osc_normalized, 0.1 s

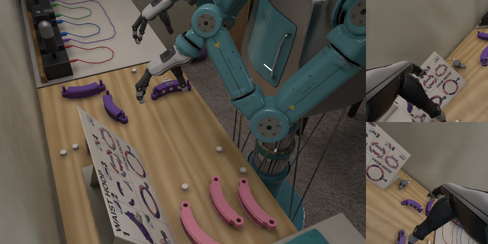R 394 -248 318, 0 0 -100, 100 0 0, 96, tips 15 -12 123, 21 106 124, 4 106 125. L 441 65 341, 0 0 -100, -100 0 0, 96, tips 15 12 123, 21 -106 124, 4 -106 125. Base. Camera 581 725 897, -20 -68 -70, -96 28 0

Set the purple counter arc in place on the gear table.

[0.000, 0.000, 0.000, 0.000, 0.000, 0.000, -1.00, 0.000, 0.000, 0.000, 0.000, 0.000, 0.000, 0.000, 0.000, 0.000, 0.000, 0.000, 0.000, 0.000, 0.000, 0.000, -1.00, 0.000, 0.000, 0.000, 0.000, 0.000, 0.000, 0.000, 0.000, 0.000, -0.013, -0.048, 0.047]
